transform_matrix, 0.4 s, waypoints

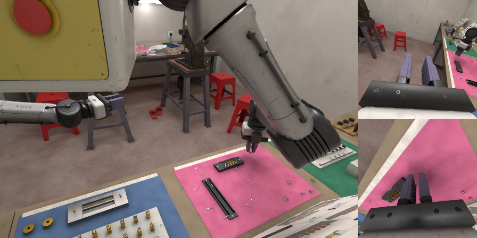R 265 -561 55, 0 0 -100, -29 -96 0, 10. L 371 -43 221, 55 -83 0, -83 -55 0, 24. Base. Camera -339 -189 554, 86 -11 -51, -10 -99 3
right matrix: 0.957 -0.291 0.000 0.265 -0.291 -0.957 -0.004 -0.561 0.001 0.004 -1.000 0.055; gripper: 0.010
left matrix: -0.002 -0.832 0.555 0.371 0.000 -0.555 -0.832 -0.043 1.000 -0.002 0.001 0.221; gripper: 0.024
base: 0.000 0.000 0.000

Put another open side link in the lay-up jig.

right matrix: 1.000 -0.005 0.001 0.260 -0.005 -1.000 0.000 -0.516 0.001 0.000 -1.000 0.054; gripper: 0.009
